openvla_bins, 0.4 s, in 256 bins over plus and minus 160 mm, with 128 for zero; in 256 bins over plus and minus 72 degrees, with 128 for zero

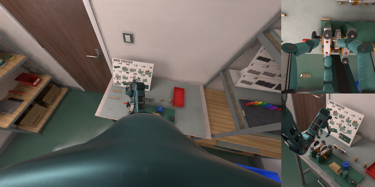R -66 37 812, 0 50 87, 78 54 -32, 46, tips 0 -31 152, 27 16 152, -27 16 152. Base. Camera 912, 0 -50 -87

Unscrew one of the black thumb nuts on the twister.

127 130 135 128 133 137 65 128 130 128 126 127 128 130 127 128 128 128 128
